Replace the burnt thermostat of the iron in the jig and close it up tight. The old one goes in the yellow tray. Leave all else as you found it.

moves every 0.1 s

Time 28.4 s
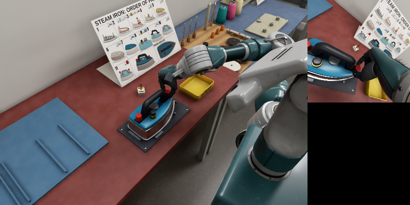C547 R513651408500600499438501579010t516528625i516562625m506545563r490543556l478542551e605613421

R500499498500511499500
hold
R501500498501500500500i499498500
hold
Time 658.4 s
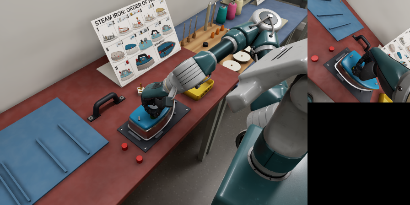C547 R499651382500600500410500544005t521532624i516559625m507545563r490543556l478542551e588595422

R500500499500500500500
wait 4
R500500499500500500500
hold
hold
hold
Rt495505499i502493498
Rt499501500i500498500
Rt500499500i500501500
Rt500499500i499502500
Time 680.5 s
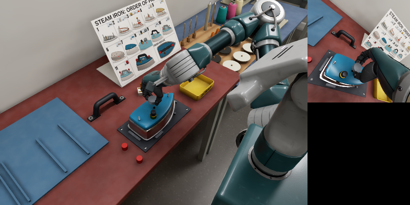C547 R498644392500600500433500575025t515527624i523566625m506567625r490542556l479542551e584585419

R469497494e470486495
R465501492
R466501491
R467501490500500501500
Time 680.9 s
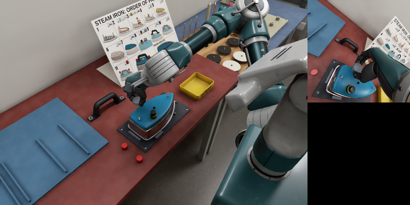C547 R484644390501600500433501575025t515527624i523566625m506567625r490542556l479542551e568579416

R467502490
R466504491
R466506492e468498490
R468510493t500521493r500501499
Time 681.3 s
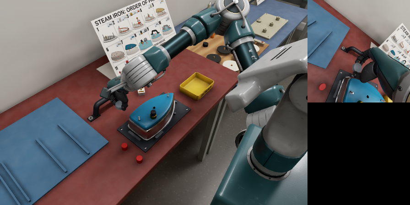C547 R469646386500600500433500575025t515527624i523566625m506567625r490542556l479542551e553578412

R470515493
R472520495
R476525496
R482530496
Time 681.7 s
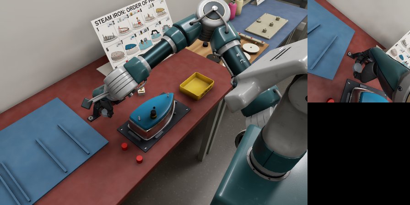C547 R457655384500600500434501575025t513527624i523566625m506567625r490543556l479542551e541582409

R487532497
R493530498
R498525498t503521494
R500519498
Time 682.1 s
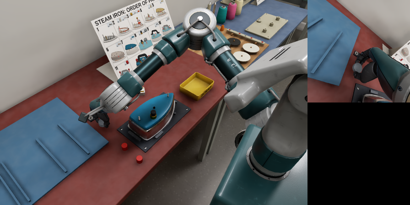C547 R453668384500600500433500575025t513527624i523566625m506567625r490543556l479542551e534588409

R500513498
hold
hold
hold
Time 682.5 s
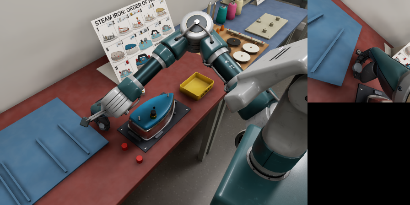C547 R453671384500600500433500575025t514527624i523566625m506567625r490543556l479542551e533590409

R500500499
R500501499
R501502499
R501502499
hold
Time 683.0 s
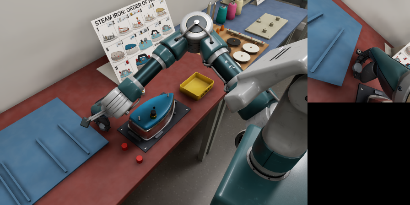C547 R453672384500600500433500575025t514527624i523566625m506567625r490543556l479542551e533591409

R500501499e499499499
R500502498
R500502498
R501502499
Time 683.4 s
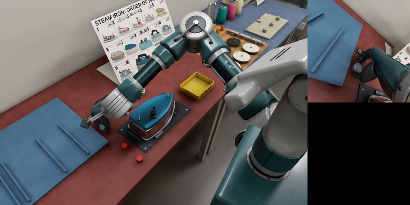C547 R453673384500600500434500575025t514527624i523566625m506567625r490543556l479542551e532591408

R501502499
R500502499
R500499499
hold
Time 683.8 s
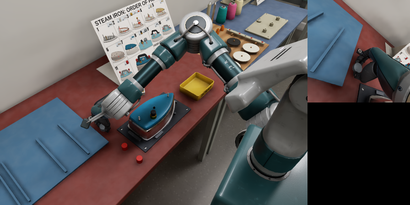C547 R453673384500600500433500575025t514527624i523566625m506567625r490543556l479542551e532591409

hold
hold
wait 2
Rt503516496i499492498m500491497
R500500499t501506499i500497499m500497499
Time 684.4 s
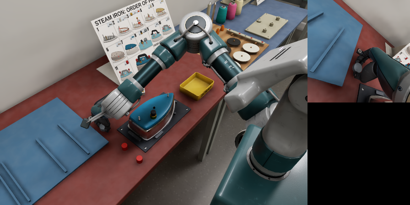C547 R453673384500600500433500575025t514526624i523566625m506567625r490543556l479542551e532591409

Rt499500500i500501500m500501500
Rt499499500i500502500m500502500
Rt499499500i500502500m500502500
Rt500498500i500502500m500502500
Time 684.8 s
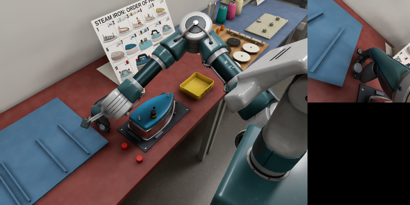C547 R453673384500600500434500575029t514524624i524568625m506569625r490543556l479542551e532591409

Rt500494500i500505500m500505500r500499501l500499501
Rt501492500i500506500m500507500r500499502
Rt501493500m501507500r500498506l500498505
Rt501495500m501505500r500499504l500499504
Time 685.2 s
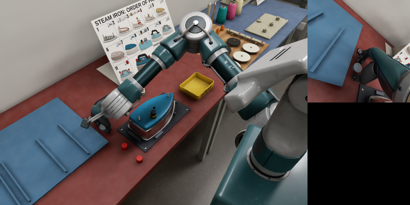C547 R453673384500600500434500575042t514518624i524574625m506576625r490541558l478540553e532591409

Rt501500500i500501500l501498504
Rt500502500r500498503l501499504
R500499499r500498503
Rt500505500i500498500m500499500r500500504
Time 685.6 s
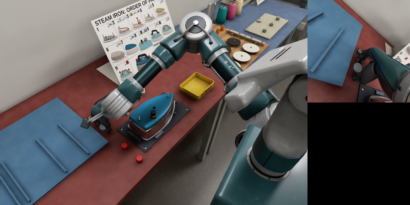C547 R453673384500600500433500575044t515518624i524575625m506578625r490539563l479539558e532591409

Rt501510499i499495500m500495499r500501500l500501499
Rt500499500i500501500m500498500r500501502l500500501
R501499498t500496500l500500501
hold
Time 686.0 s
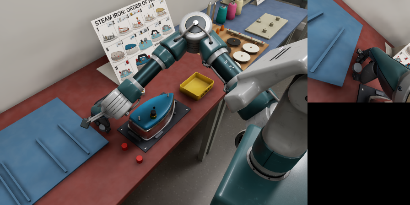C547 R453673384500600500433500575040t515520624i524574625m506575625r490540565l479539559e532591409

hold
R500494499t500503500i500497500m500497500
R500487499500501500500t500503500i500499500m500499500
R500479499500502500500t501510499i499496500m500496499r500500498l500500498
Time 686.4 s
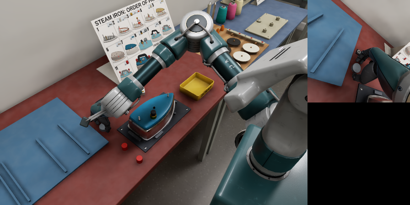C547 R453670384500600500434500575038t515520624i524574625m506574625r490540566l479539560e533589408

R500472499500503500500t500499500i500501500m499500500r499500500l501500500
R500465499500504500500t500507499i500496499m500496499r500500499l500500499
R500461499500504500500t499498501i500499500m500499501r500500501l500500501
R503462499500507500500t500505500i500497500m500498500
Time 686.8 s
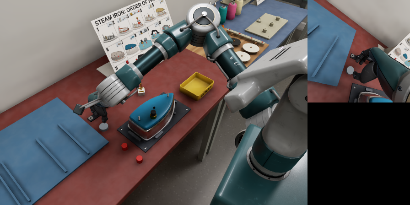C547 R453656384499600500438500578030t515526624i524571625m506571625r490540565l479539559e536583407

R508465499500511499500t500497501i500500501m500500501
R512474498501515499500
R515484497501517500500i500501500e500486491
R516491497500518500500
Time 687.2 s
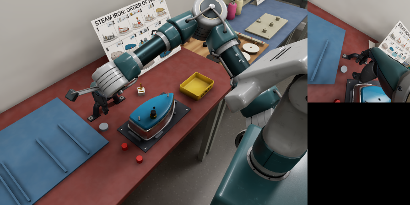C547 R457645384500600500456500590033t515523625i524571626m506571626r490540566l479539560e537576404

R517494499500519500500
R516496499500519500500
R516498498500518499500
R517498497500518499500
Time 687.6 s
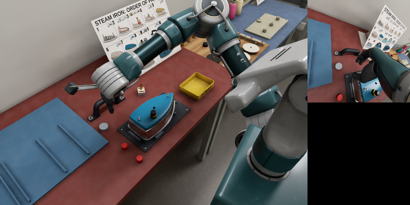C547 R464643383500600500482500598033t515523625i524571625m506571626r490540566l479539560e537574402

R518498498500519499500
R518497498500519500500
R517497498500518500500
R517498498500518499500
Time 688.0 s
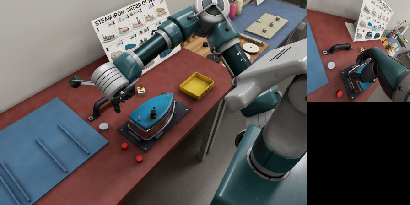C547 R472642383499600500510501599033t515523625i524571625m506571626r490540566l479539560e537572401

R517498498500518499500e499495496
R517498498501518499500e501489492
R518497497501518500500e503486490
R518497497500519500500
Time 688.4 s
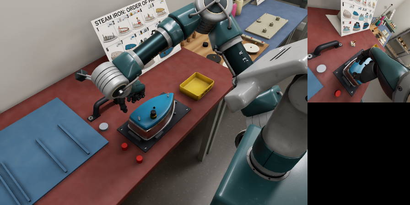C547 R480641383500600500537500593033t515523625i524571625m506571626r490540566l479539560e538568398

R518497498499519500500
R517498499500518499500
R517498499500518499500e504497500
R517498498500518500500
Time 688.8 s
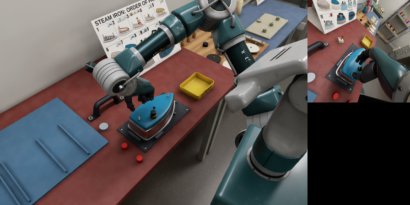C547 R487641383500600500561500579033t515523625i524571625m506571626r490540566l479539560e540567398

R517498497500519500500
R517499498500519499500
R516500499500518499500
R515503499500518500500
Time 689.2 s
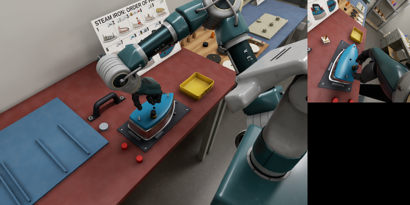C547 R494640382500600500581500559033t515523625i524571625m506571626r490540566l479539560e543566399

R515506499500518500500
R512511499500516500500
R509514499500513500500e501504504
R505515499500507500500
